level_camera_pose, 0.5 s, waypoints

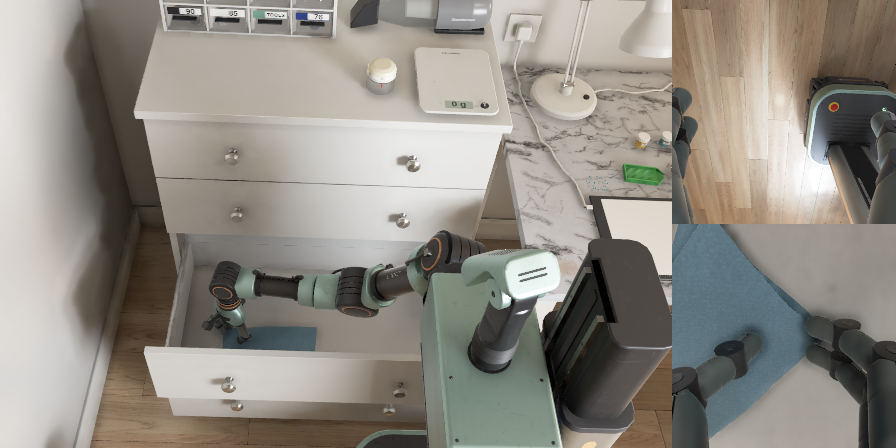R -191 1647 991, 0 100 0, -75 0 66, 32, tips 0 -25 146, 12 24 147, -12 24 147. L -76 1153 221, 0 100 0, 1 0 100, 126, tips 0 75 145, 12 -74 147, -12 -74 147. Camera 2006, 3 77 64, 100 -4 0
R452912498500600500425500566032t500500500i500500500m500500500 L481788305500600500501500600126t500500500i500500500m500500500

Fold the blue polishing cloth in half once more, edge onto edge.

R452913498500600499425500566014t500512496i500490497m500490497
